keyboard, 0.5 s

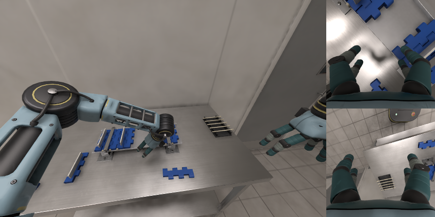R 396 296 207, 0 100 0, -99 0 14, 112, tips 19 -66 131, 19 66 131, -19 66 131, -19 -66 131. L -75 470 353, -37 89 27, 59 0 81, 85, tips 19 51 131, 19 -50 131, -19 -51 131, -19 51 131. Base. Camera 574, 0 56 83, 100 0 0

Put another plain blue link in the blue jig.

L> d92 f16 s68 e34 x1
